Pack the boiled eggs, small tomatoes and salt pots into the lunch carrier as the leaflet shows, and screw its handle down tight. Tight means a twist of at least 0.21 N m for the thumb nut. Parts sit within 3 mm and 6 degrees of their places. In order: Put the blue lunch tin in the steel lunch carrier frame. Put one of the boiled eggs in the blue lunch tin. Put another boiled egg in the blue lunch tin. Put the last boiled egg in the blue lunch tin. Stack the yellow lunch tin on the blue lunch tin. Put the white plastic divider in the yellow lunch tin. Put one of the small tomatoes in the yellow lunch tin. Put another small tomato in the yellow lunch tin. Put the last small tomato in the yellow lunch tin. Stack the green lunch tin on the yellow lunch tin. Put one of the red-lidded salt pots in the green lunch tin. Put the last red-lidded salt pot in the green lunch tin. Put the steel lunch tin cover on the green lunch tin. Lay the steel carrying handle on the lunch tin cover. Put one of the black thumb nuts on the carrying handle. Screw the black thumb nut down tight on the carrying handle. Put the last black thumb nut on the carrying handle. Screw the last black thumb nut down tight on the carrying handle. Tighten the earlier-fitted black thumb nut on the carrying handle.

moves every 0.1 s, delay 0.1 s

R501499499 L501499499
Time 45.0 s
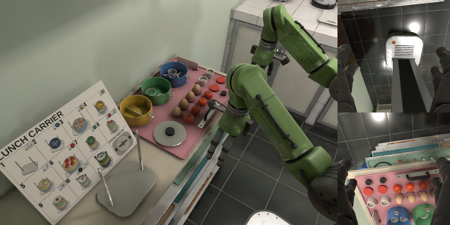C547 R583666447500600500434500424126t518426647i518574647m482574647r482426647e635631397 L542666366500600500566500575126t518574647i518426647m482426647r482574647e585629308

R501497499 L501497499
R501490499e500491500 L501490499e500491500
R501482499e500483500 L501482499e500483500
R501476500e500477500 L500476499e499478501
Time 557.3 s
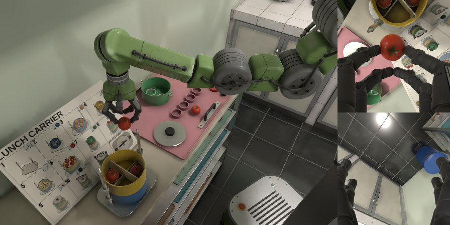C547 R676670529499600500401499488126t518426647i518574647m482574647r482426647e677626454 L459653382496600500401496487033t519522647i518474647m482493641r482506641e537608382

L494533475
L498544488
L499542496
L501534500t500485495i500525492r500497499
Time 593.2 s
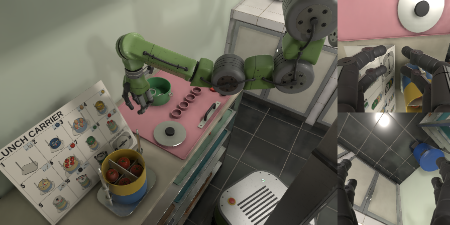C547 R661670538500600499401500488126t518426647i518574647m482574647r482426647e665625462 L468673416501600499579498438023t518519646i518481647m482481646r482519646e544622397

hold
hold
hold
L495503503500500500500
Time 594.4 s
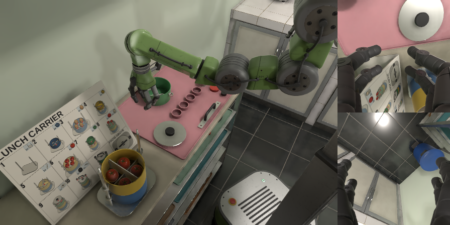C547 R664670537499600500401499488126t518426647i518574647m482574647r482426647e665625462 L472676428500600499569500427045t518531646i518470647m482470647r482530646e544624401

L509516553501517501500t500518500i500481500m500481500r500519500
L511514552501517501500t500518500i500481500m500481500r500519500
L512514551501517500500t500518500i500481500m500481500r500519500
L512515552501517500500t500517500i500481499m500481499r500519500
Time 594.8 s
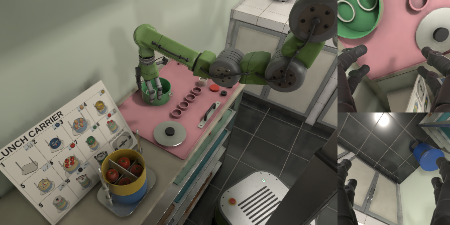C547 R664670537499600500401499488126t518426647i518574647m482574647r482426647e665625462 L475683450500600499549499413090t518553647i518448647m482447647r482552647e542625410

L511515552501516501500t500518500i500481499m500482499r500518500
L511514548502515501500t501514499i500482497m500482497r500518497
L510511542502513500500t501516494i500482493m500482493r500517493
L507508532501510500500i500487493m500487493r500513493
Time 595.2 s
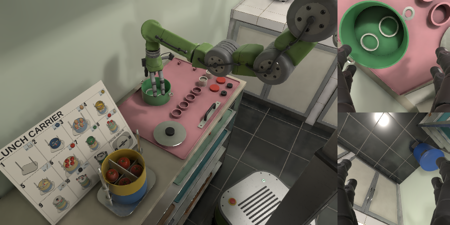C547 R664670537499600500401499488126t518426647i518574647m482574647r482426647e665625462 L480690471500600499529499404126t518575646i518424645m482425645r482575645e540624421

L505504522501507501500t500509495i500492495m500492495
L503502511t500505497
hold
hold
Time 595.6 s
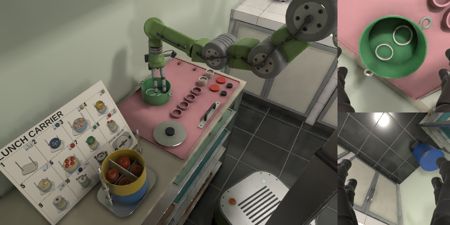C547 R664670537499600500401499488126t518426647i518574647m482574647r482426647e665625462 L481692479499600500521500402126t519586640i518414640m482415639r482585640e539622427

hold
hold
hold
L500499499
L499499499
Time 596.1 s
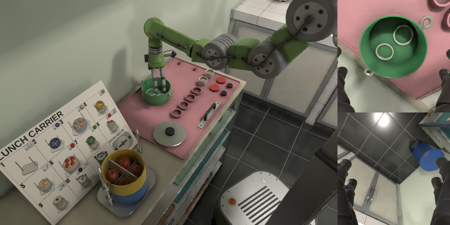C547 R664670537499600500401499488126t518426647i518574647m482574647r482426647e665625462 L481692479499600500521500402126t519586639i518414639m482415639r482586639e539622427

hold
hold
L501500499
hold
L501505499500501500500
